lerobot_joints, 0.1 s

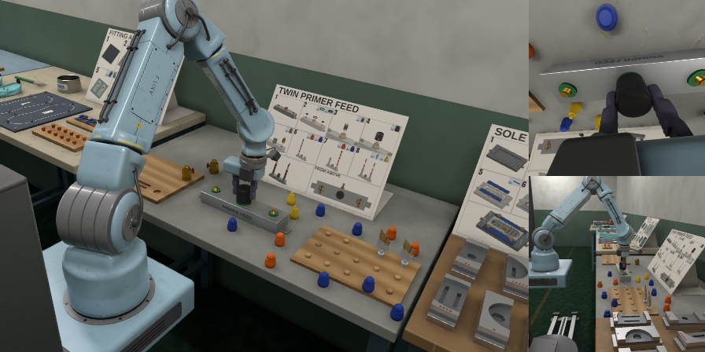R joints -20 39 -31 118 26 38 128, 506 -21 67, 0 0 -100, -11 99 0, 40. Torso joints 507. Base. Camera -341 -562 662, 76 45 -47, 54 -84 7
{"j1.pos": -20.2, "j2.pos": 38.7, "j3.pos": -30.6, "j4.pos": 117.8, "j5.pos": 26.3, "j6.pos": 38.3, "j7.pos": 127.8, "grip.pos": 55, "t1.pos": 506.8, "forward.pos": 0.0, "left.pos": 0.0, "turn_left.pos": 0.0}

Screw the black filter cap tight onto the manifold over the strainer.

{"j1.pos": -21.9, "j2.pos": 39.2, "j3.pos": -33.0, "j4.pos": 118.5, "j5.pos": 29.0, "j6.pos": 38.8, "j7.pos": 133.4, "grip.pos": 41, "t1.pos": 506.8, "forward.pos": 0.0, "left.pos": 0.0, "turn_left.pos": 0.0}
